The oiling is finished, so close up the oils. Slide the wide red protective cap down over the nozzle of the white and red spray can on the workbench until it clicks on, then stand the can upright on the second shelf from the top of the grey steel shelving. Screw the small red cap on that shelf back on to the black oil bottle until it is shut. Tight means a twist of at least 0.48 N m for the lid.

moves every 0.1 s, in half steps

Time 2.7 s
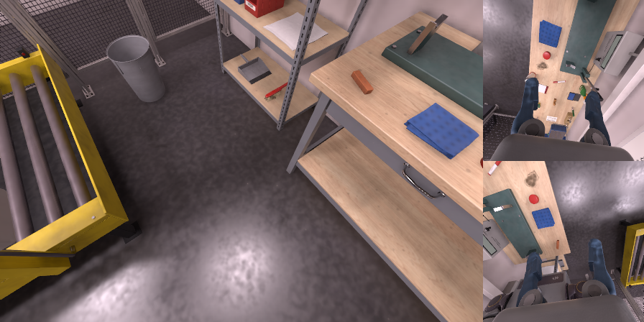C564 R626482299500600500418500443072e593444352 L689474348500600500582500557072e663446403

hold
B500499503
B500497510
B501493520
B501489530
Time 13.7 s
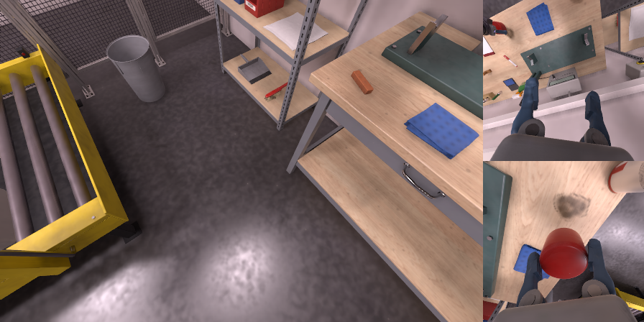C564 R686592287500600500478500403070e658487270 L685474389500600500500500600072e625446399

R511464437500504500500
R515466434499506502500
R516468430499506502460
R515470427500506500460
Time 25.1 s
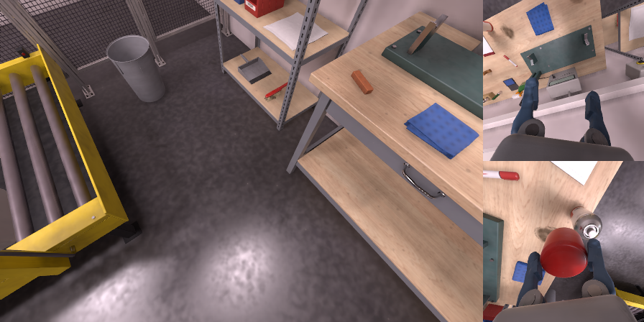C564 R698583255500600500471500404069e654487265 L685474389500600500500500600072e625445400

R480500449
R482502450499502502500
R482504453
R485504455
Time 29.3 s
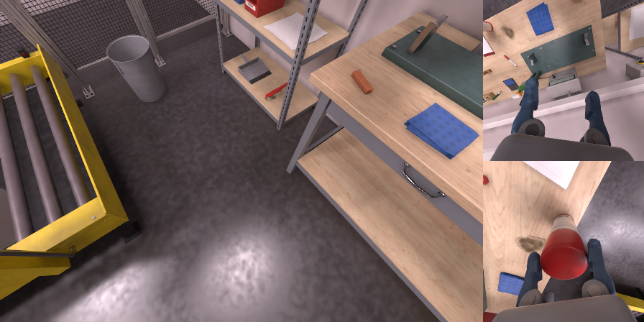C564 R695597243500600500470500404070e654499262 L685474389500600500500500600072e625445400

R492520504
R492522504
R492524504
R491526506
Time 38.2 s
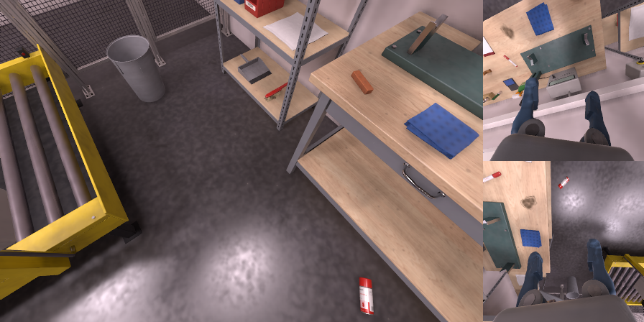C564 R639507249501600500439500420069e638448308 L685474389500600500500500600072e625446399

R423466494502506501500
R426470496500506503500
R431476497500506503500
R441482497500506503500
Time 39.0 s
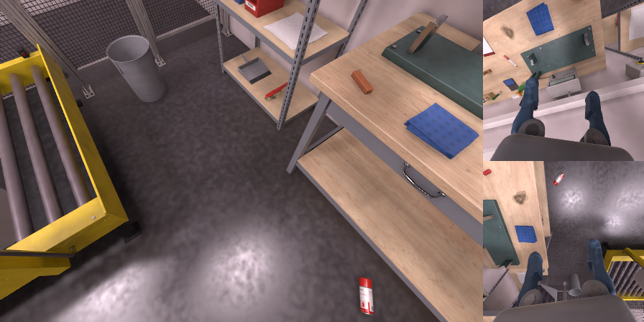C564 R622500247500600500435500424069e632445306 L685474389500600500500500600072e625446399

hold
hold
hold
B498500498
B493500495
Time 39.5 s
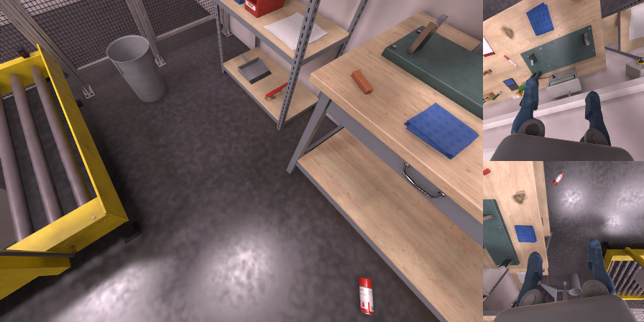C564 R621500247500600500435500424069e631445306 L685474389500600500500500600072e625446399

B487500491
B482501487
B477501483
B472501479
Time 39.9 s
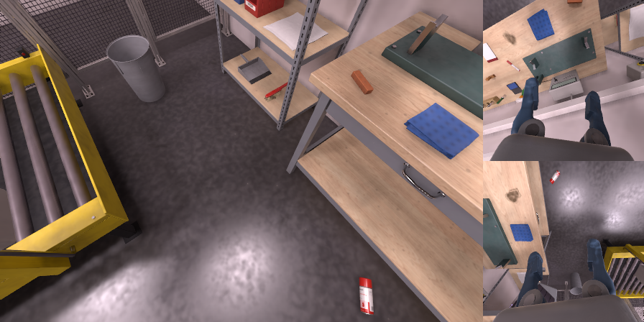C564 R608500247500600500432500427069e622445305 L678474386500600500505500600072e619446398

B467501475
B462502472
B457503469
B453503465
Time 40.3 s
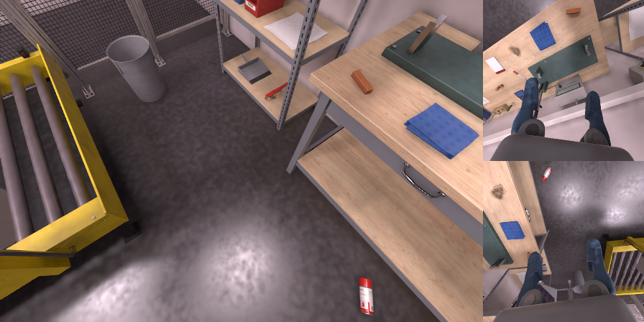C564 R580500248500600500425500433069e601445305 L662474380500600500513500599072e606446398

B449503462
B445503459
B442503457
B438504454
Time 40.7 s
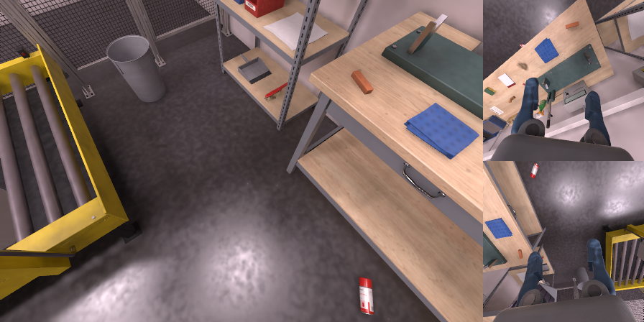C564 R542500253500600500418500443069e570445307 L640474373500600500526500597072e587446398

B435504452
B433505450
B431505449
B429505447
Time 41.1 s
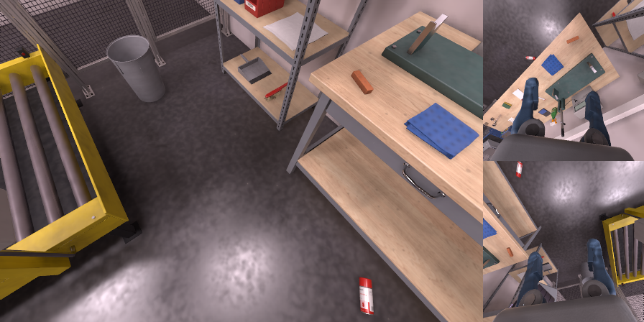C564 R496500265500600500410500456069e534445314 L611474370500600500540500592072e564446402

B427505446
B426505445
B426505445
B426505444
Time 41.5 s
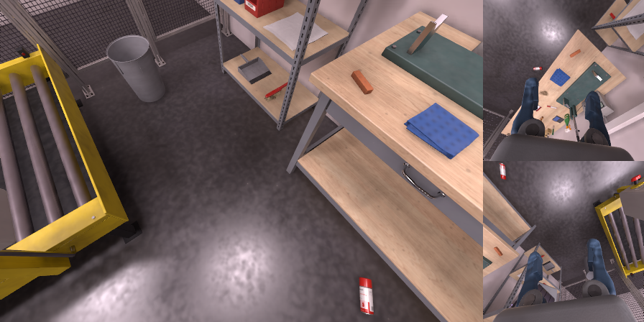C564 R450500287500600500404500472069e495445328 L580474371500600500555500584072e539446410

B425506444
B426506445
B427505446
R501500498 B428505446
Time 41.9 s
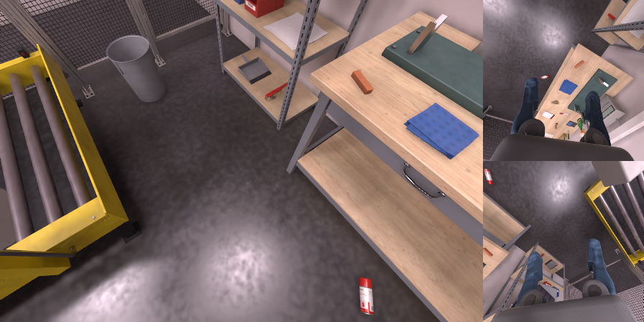C564 R407500316500600500401500488069e458445349 L550474377500600500568500573072e516446423

B429505447
B431505449
B434504451
B437504453
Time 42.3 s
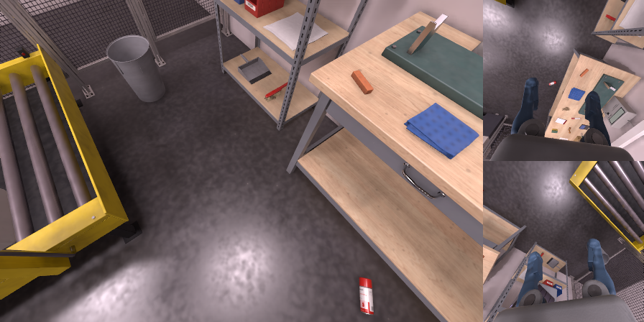C564 R373500348500600500400500504069e428445374 L523474387500600500578500562072e496446438

B440504455
B443504458
B447503461
B451502463
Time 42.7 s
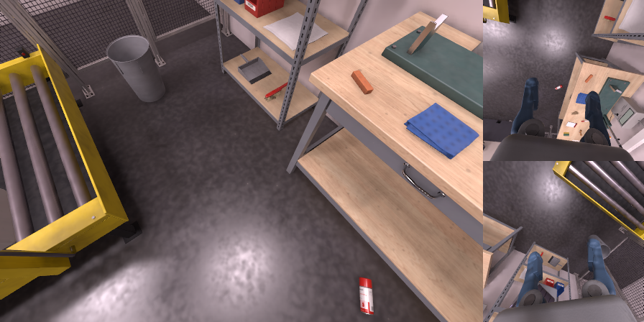C564 R349500378500600500401500516069e406445398 L503474398500600500585500552072e482446453

B455502466
B459502470
B464502473
B469501477
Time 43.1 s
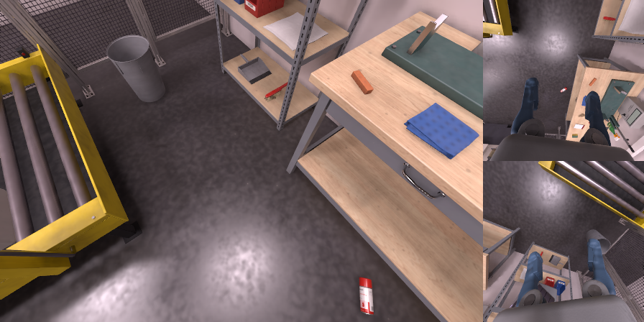C564 R334500402500600500403500525069e392445417 L489474407500600500590500544072e473446464

B474501481
B479501485
B484501488
B489500492
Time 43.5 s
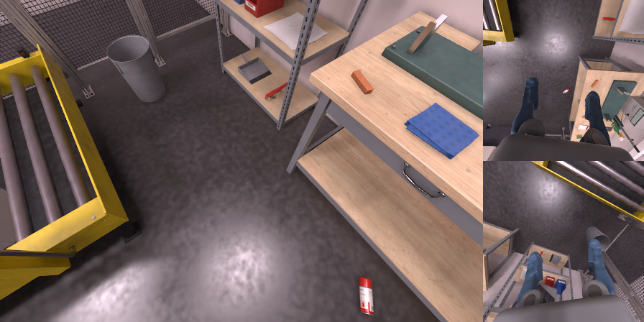C564 R328500413500600500404500529069e386445428 L483474412500600500592500540072e468446471

hold
hold
hold
hold
hold
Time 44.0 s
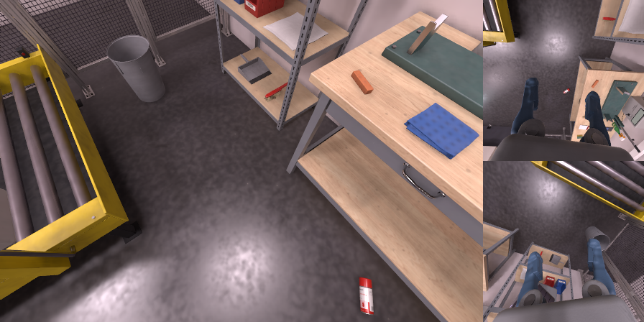C564 R327500414500600500404500529069e385445429 L483474413500600500592500540072e468446471

hold
L500510500503506500500
L500530497509516501500
L499560494516530504500
L496592495526548509500
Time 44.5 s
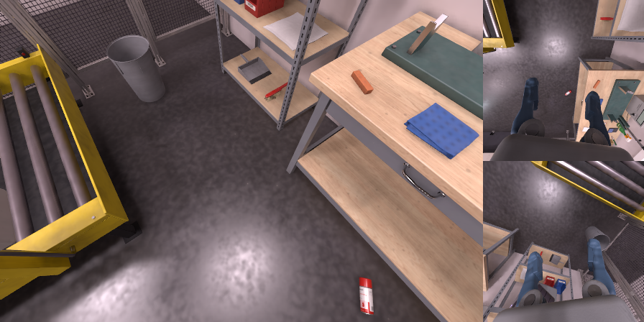C564 R327500414500600500404500529069e385445429 L483478412499600504594499533072e469446471

L494626498532566513500
L495660504539584518500
L502694511540594524500
L516720516534592524500
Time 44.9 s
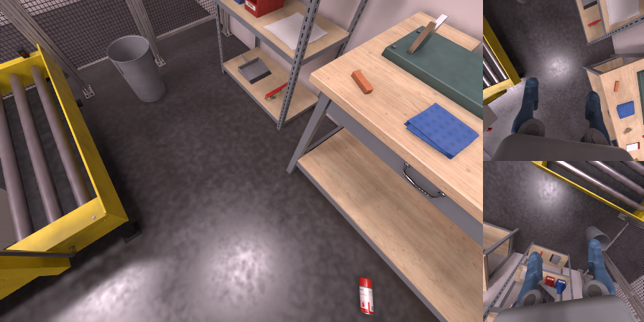C564 R327500414500600500404500529069e385445429 L482503412497596526599506490072e477449464

L534742522528578523500
L551760529519560518500
L562776544511540515500
L562788572505524513500
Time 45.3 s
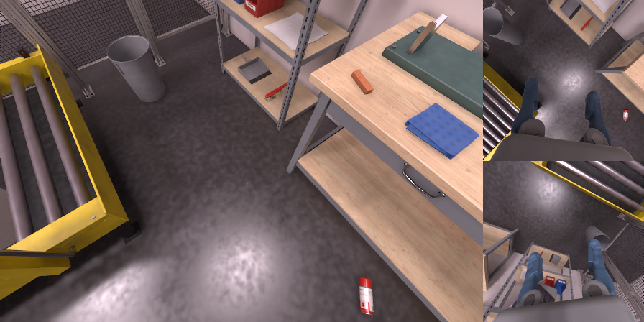C564 R327500414500600500404500529069e385445429 L490545416499591541587521455072e489461449

L550790609501512516500e577634427
L529780651498504516500
L511758687497496515500e559656456
L499726714497490508500
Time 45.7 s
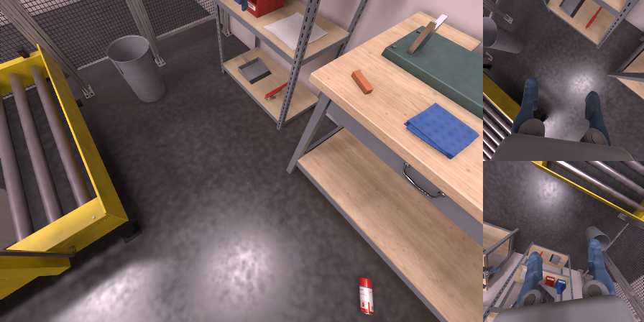C564 R327500414500600500404500529069e385445429 L496593438492590543582531451072e501486438

L506692726498488496500e533668484
L521658724496492482500
L539628713497502470500
L555600697494516464500
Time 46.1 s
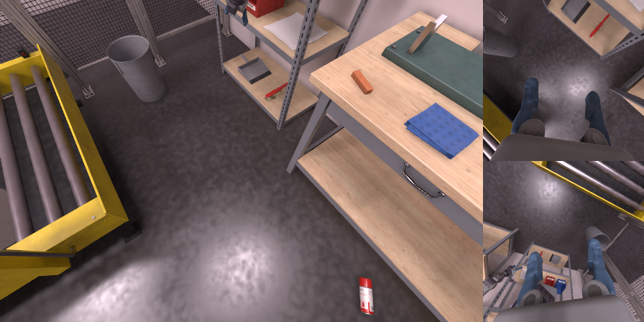C564 R327500414500600500404500529069e385445429 L498623475496590543586525455072e506514437

L561576682494528464500
L560554664493536468500
L551536645491540474500
L539522624492540480500
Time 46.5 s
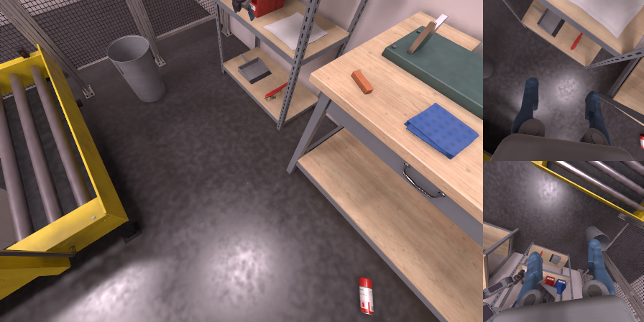C564 R327500414500600500404500529069e385445429 L507634504519590538580508440072e504538444

L527512606492538487500
L519504587493536493500
L511500570493532495500
L506498553494524498500
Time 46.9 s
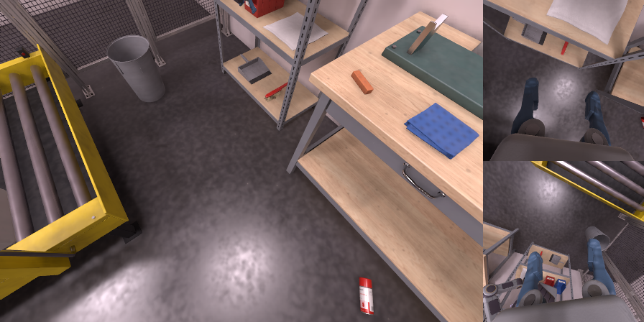C564 R327500414500600500404500529069e385445429 L511636520531590529566501425072e500551453

L503498537496518499500
L502498521
hold
hold
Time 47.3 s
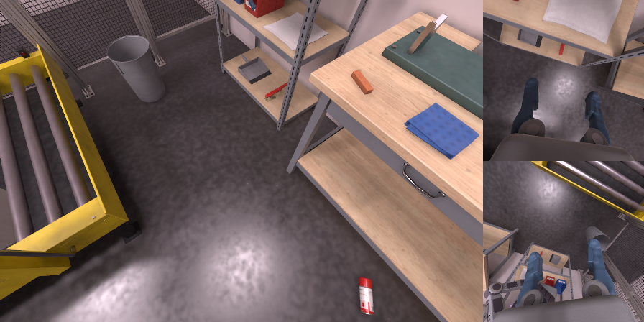C564 R327500414500600500404500529069e385445429 L511635525534591525560500420072e498555457

hold
hold
R500502500 L500502500
R500508500 L500508500
R500516500e501512496 L500516500e494514501
